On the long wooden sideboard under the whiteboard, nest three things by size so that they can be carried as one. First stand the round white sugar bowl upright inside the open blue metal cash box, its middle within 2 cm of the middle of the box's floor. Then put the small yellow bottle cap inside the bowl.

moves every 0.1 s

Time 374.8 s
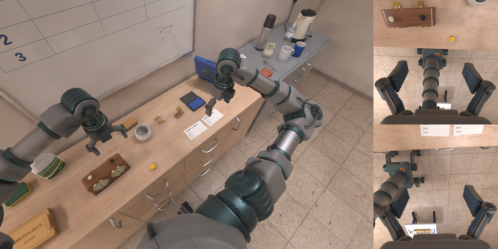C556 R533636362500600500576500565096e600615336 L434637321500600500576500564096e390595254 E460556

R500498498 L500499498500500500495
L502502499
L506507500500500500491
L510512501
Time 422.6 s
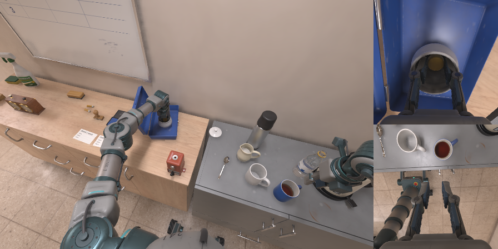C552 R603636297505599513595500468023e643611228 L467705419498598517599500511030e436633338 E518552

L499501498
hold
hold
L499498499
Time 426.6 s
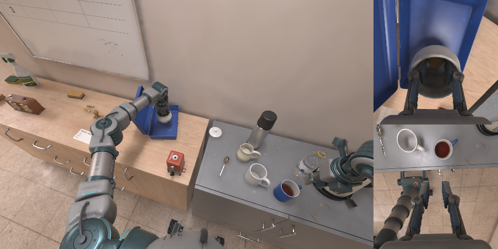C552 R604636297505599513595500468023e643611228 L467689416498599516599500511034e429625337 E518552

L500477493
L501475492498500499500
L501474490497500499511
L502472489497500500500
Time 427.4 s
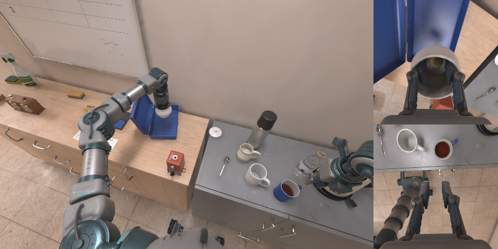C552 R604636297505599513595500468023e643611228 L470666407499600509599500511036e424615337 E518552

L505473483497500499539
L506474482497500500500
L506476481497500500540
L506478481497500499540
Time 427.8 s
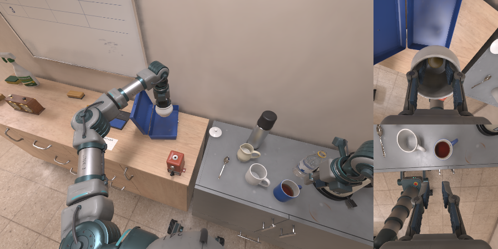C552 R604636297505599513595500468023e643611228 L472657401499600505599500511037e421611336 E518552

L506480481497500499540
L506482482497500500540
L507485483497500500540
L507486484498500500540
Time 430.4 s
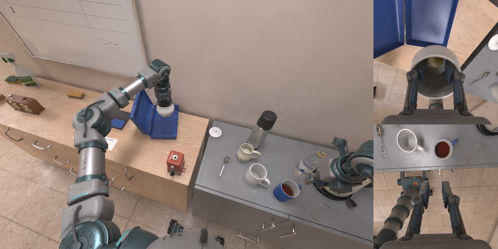C552 R604636297505599513595500468023e643611228 L474655399500600503599500511037e423610336 E518552

L495513514502500500540
L495515514503500500540
L494517514503500500540
L494517514502500500540
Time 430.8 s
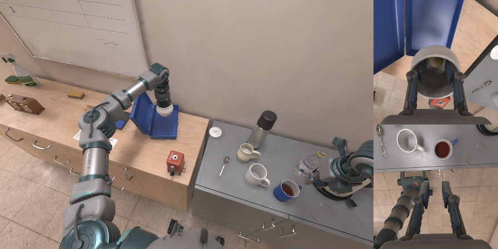C552 R604636297505599513595500468023e643611228 L472663407500600506599500511037e426614337 E518552

L495519514502500501540
L495520513503500501540
L495520511503500500540
L494521510503500500540
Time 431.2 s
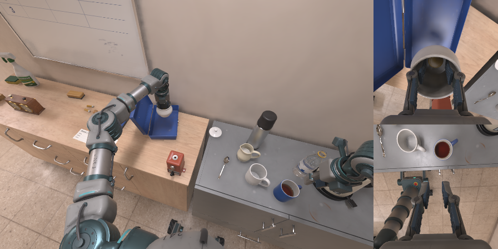C552 R603636297505599513595500468023e643611228 L469673413499600509599500511037e430618338 E518552

L496521509503500500540
L497522507502500500540
L497521506502500500540
L497520505503500500540
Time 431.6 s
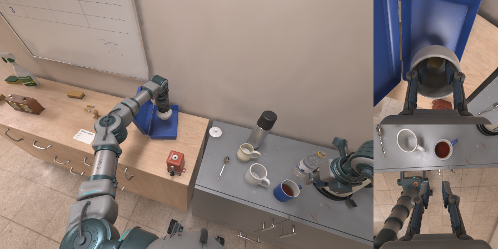C552 R603636297505599513595500468023e643611228 L468684417499599512599500511037e433623338 E518552

L497519504503500500540
L497519502502500501540
L498517501502500500540
L499516500502500500540
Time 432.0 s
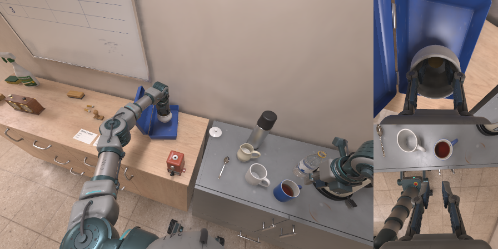C552 R603636297505599513595500468023e643611228 L467693419498599515599500511037e435628338 E518552

L498514500501500500540
L499513499501500500540
L499510498501500500540
L499508498501500500540
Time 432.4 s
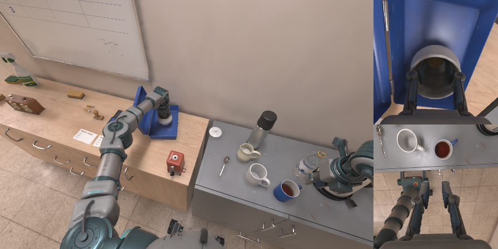C552 R603636297505599513595500468023e643611228 L467700420498599516599500511037e437631338 E518552

L499507498501500500540
L499505498501500500540
L499503498501500500540
L499503498501500500540
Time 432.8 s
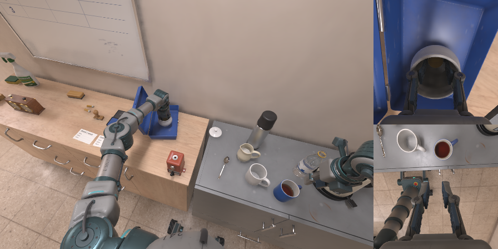C552 R603636297505599513595500468023e643611228 L467704420498598517599500511037e437633338 E518552

L499503498500500500540
L500502498500500500540
L500501498500500500540
L499500498500500500540
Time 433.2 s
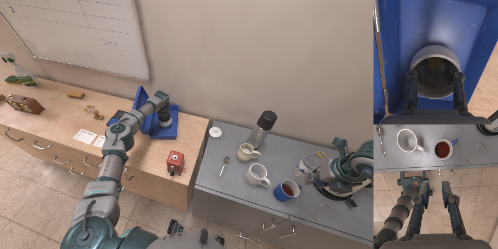C552 R603636297505599513595500468023e643611228 L467706420498598517599500511037e438634338 E518552

L499500498500500500540
L500500498500500500540
L500499498500500500540
L500498498500500500540
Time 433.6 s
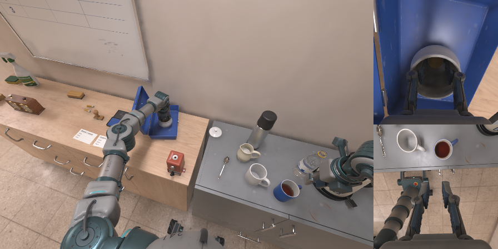C552 R604636297505599513595500468023e643611228 L467707420498598517599500511037e439634338 E518552

L499498498500500500540
L499498498500500500540
L499498498501500500540
L499498498501500500540
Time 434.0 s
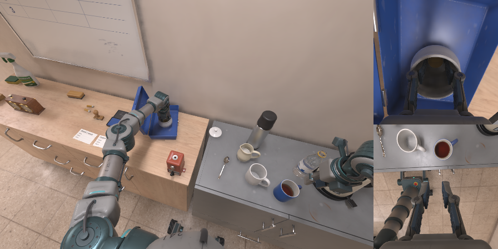C552 R603636297505599513595500468023e643611228 L467707420498598518599500511037e438634338 E518552

L499498498500500500540
L499498498500500500540
L500498498500500500540
L500498498500500500540
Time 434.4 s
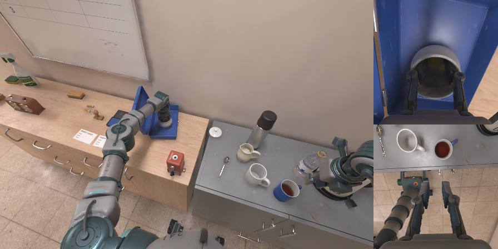C552 R604636297505599513595500468023e643611228 L467707420498598517599500511037e438634338 E518552

L500498498500500500540
L499498498500500500540
L499498498500500500540
L499498498500500500540
L499498498500500500540
L499498498500500500540
L499498498501500500540
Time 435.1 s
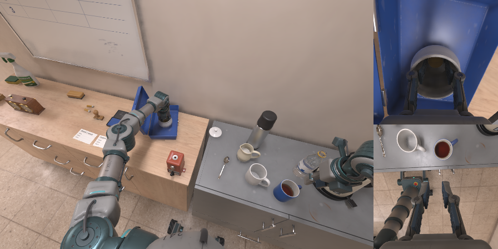C552 R603636297505599513595500468023e643611228 L467707420498599517599500511037e438634338 E518552

L499498498501500500540
L499498498500500500540
L499498498500500500490
L500498498500500500490
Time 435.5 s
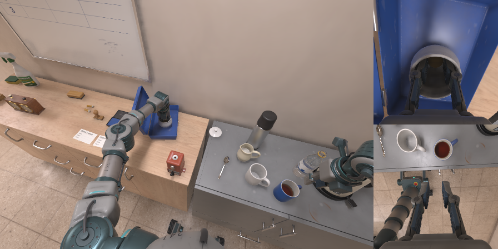C552 R603636297505599513595500468023e643611228 L467707420498598518599500511027e438634338 E518552

L499498498500500500492
hold
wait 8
L500497498
L500495498
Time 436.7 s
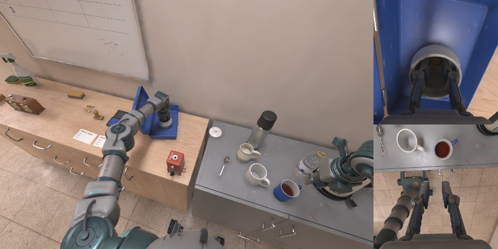C552 R603636297505599513595500468023e643611228 L467706420498598517599500511021e438634338 E518552

L499493498
L499493497
L499493497
L499493497
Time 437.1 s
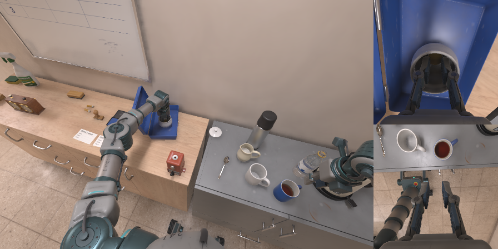C552 R603636297505599513595500468023e643611228 L467704420498598518599500511021e436633338 E518552

L499494498
L500495498
hold
hold
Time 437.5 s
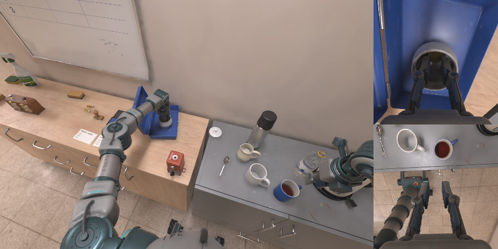C552 R604636297505599513595500468023e643611228 L467703419498598518599500511021e435632338 E518552

L499498498
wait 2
L499495498
L499491497
L499486496
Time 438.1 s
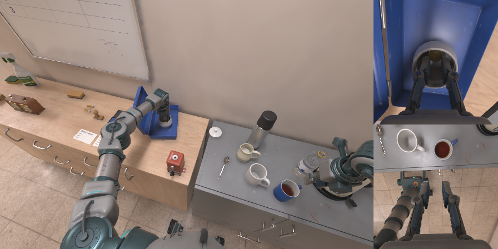C552 R603636297505599513595500468023e643611228 L467701419498598518599500511021e434631338 E518552

L499483496
L500481496
L500478495
L499478495499500500500
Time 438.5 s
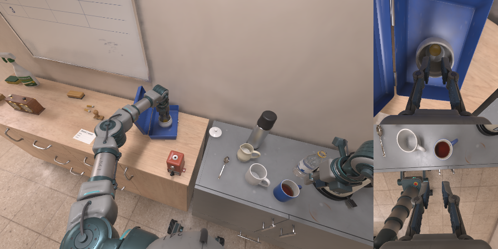C552 R604636297505599513595500468023e643611228 L467694418498598518599500511021e430627338 E518552

L499480495498500500500
L500480494498500500500
L501479493498500500500
L501476492498500500500
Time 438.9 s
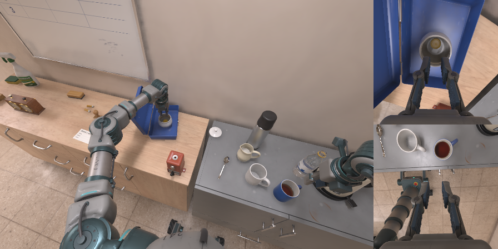C552 R604636297505599513595500468023e643611228 L468685416498599515599500511021e428623338 E518552

R499498499500500500512 L501474491497500499515
L502473490497500499500
R500499499500500500525 L502473489497500500527e501485500
L503473487497500500500
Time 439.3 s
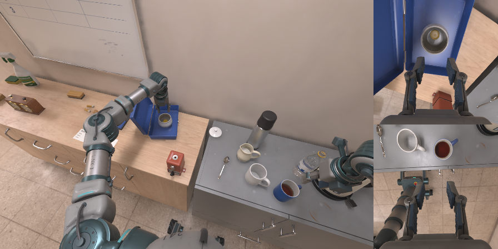C552 R604637297504599513595500468049e643611228 L469674412499599511599500511049e426618337 E518552

R499499498500500500512 L504472485497500500512
L505473484497500500500
R499498499501500500518 L506473483497500499518
L506475482497500499500
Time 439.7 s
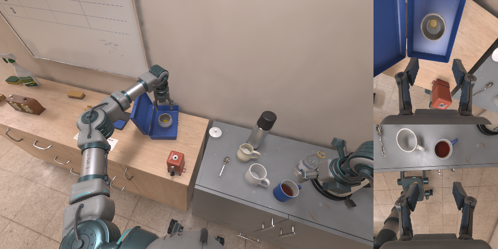C552 R604637297504599513595500468068e643611228 L471663405499600508599500511069e423613337 E518552

R499498499500500500519 L505477481497499500519
L506479481497500500500
R499498500500500500515 L507481482497500500515
L506483483497500500500
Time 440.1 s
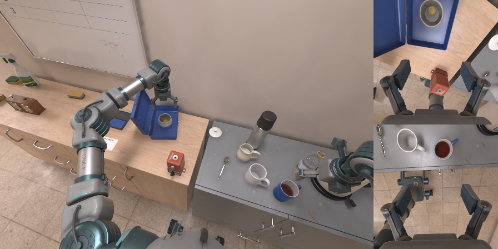C552 R604637297504599513595500468094e643611228 L474654398499600504599500512094e421609336 E518552

L506485483497500499500
L506487483497500499500
L505489486
L503493491
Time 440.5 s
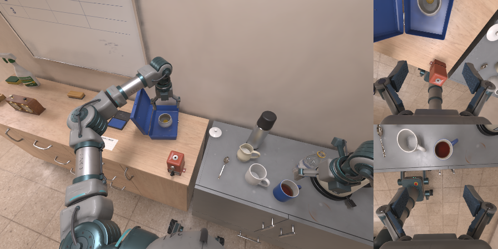C552 R604637298504599513595500468096e643611228 L477648391500600501599500512096e420607335 E518552

L500497497499500500500
L499499499
hold
hold
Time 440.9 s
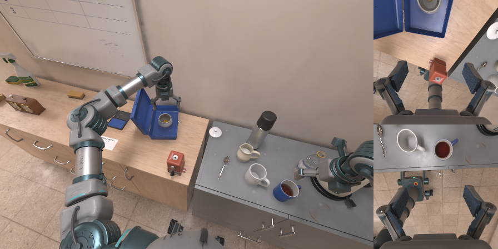C552 R604637298504599513595500468096e643611228 L477648390500600500599500512096e420607335 E518552

hold
R500499498
R501498498
R500498499
hold
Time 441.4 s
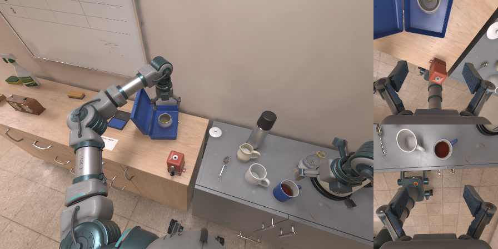C552 R604637297504599513595500468096e643611228 L477648390500600500599500512096e420607335 E518552

hold
hold
hold
hold
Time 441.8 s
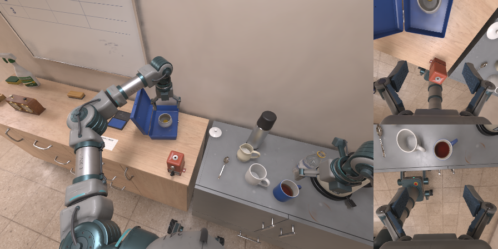C552 R604637297504599513595500468096e643611228 L477648390500600500599500512096e420607335 E518552

hold
hold
hold
hold
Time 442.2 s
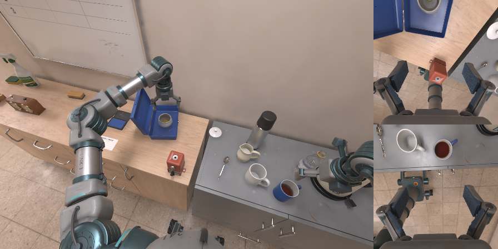C552 R604637297504599513595500468096e643611228 L477648390500600500599500512096e420607335 E518552

done
